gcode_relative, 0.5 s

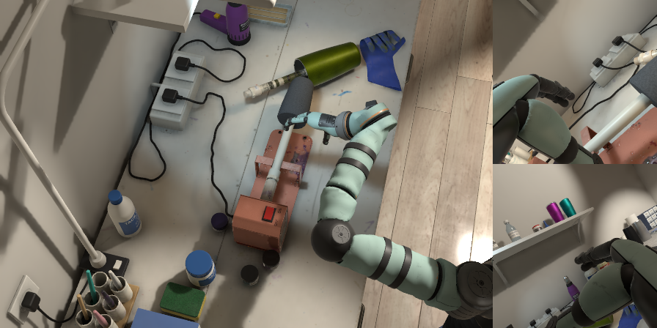R 496 -115 308, 33 94 -5, 91 -30 29, 81, tips 13 -10 103, 18 89 104, 3 89 105. L 672 301 168, 27 25 -93, -68 -63 -37, 81, tips 13 10 103, 18 -89 104, 3 -90 105. Camera -51 797 1566, 45 -20 -87, -49 -87 -5

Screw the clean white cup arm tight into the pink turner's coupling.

T1 G91 G1 X0.1 Y0.0 Z0.0
T2 G91 G1 X-39.4 Y15.7 Z3.0 A4.0 B-4.3 C-0.3 S80.6
